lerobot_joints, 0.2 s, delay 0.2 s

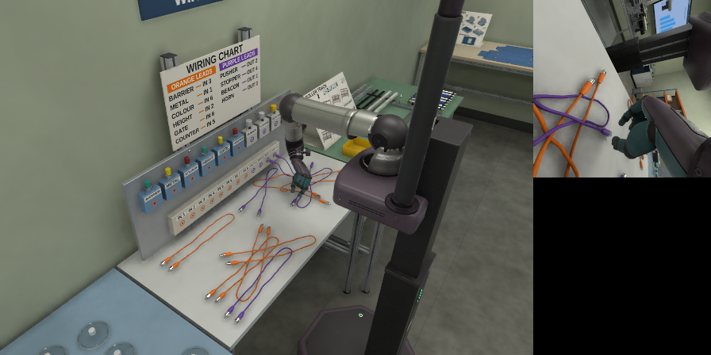R joints 4 94 -39 64 -125 -96 -55, 428 -106 54, 4 57 -82, -98 19 9, 11, tips 15 28 124, 15 66 126, 7 43 74, -10 40 66, -21 39 60. Torso joints 932. Base. Camera -253 1022 1055, 49 -66 -58, -80 -59 0
{"j1.pos": 4.2, "j2.pos": 93.6, "j3.pos": -39.4, "j4.pos": 63.8, "j5.pos": -124.9, "j6.pos": -96.1, "j7.pos": -54.9, "grip.pos": 12, "thumb_x.pos": 15.2, "thumb_y.pos": 28.2, "thumb_z.pos": 124.5, "index_x.pos": 15.5, "index_y.pos": 65.9, "index_z.pos": 125.6, "middle_x.pos": 6.7, "middle_y.pos": 43.3, "middle_z.pos": 73.5, "ring_x.pos": -9.8, "ring_y.pos": 40.2, "ring_z.pos": 65.9, "little_x.pos": -21.4, "little_y.pos": 39.3, "little_z.pos": 59.8, "t1.pos": 931.6, "forward.pos": 0.0, "left.pos": 0.0, "turn_left.pos": 0.0}

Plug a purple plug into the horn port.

{"j1.pos": 5.4, "j2.pos": 98.9, "j3.pos": -37.7, "j4.pos": 58.3, "j5.pos": -122.8, "j6.pos": -94.2, "j7.pos": -52.2, "grip.pos": 12, "thumb_x.pos": 15.3, "thumb_y.pos": 28.2, "thumb_z.pos": 124.5, "index_x.pos": 15.3, "index_y.pos": 66.0, "index_z.pos": 125.3, "middle_x.pos": 6.6, "middle_y.pos": 43.4, "middle_z.pos": 73.7, "ring_x.pos": -9.8, "ring_y.pos": 40.3, "ring_z.pos": 65.7, "little_x.pos": -21.4, "little_y.pos": 39.0, "little_z.pos": 59.3, "t1.pos": 931.6, "forward.pos": 0.1, "left.pos": 0.0, "turn_left.pos": 0.0}
